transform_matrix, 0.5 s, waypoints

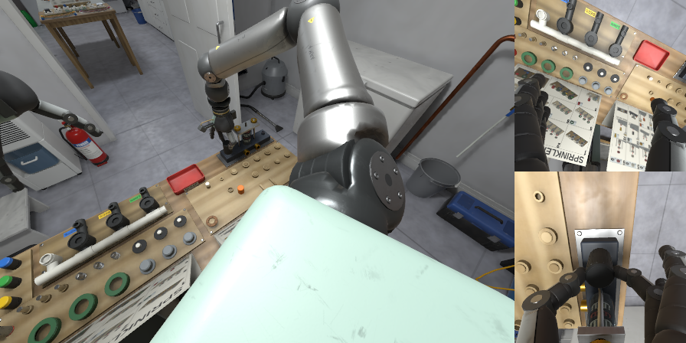R 512 -480 81, 0 0 -100, 96 -28 0, 29, tips 0 -25 145, 23 78 145, 0 22 146, -23 80 144. L 557 -68 363, 0 0 -100, 0 -100 0, 126, tips 0 76 145, 23 -74 147, 0 -74 147, -23 -74 147. Camera 96 -67 622, 33 -52 -79, -84 -54 0
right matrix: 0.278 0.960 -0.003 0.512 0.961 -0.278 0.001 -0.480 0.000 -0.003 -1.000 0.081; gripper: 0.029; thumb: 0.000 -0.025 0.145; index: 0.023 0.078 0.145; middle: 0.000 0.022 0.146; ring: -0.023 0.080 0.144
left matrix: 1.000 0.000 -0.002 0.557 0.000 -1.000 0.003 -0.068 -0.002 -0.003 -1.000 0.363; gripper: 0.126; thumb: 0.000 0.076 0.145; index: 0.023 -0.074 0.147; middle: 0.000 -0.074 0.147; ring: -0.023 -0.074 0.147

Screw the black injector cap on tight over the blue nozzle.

right matrix: 0.436 0.900 -0.005 0.513 0.900 -0.436 0.003 -0.481 0.001 -0.005 -1.000 0.081; gripper: 0.015; thumb: 0.000 -0.004 0.137; middle: 0.000 -0.008 0.133; ring: -0.023 0.078 0.145
left matrix: 1.000 -0.001 -0.003 0.557 -0.001 -1.000 0.003 -0.067 -0.003 -0.003 -1.000 0.363
